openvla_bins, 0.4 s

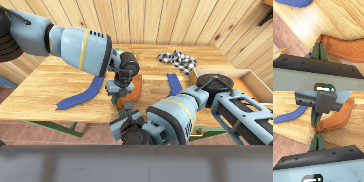R -65 94 406, -36 -22 91, 89 -37 26, 4. L -109 49 455, -38 69 62, 80 -9 59, 3. Base. Head 0 55. Camera 1245, 0 -57 -82

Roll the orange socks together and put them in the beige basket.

128 128 128 128 128 128 16 141 124 133 109 98 151 12 128 128 128 128 128
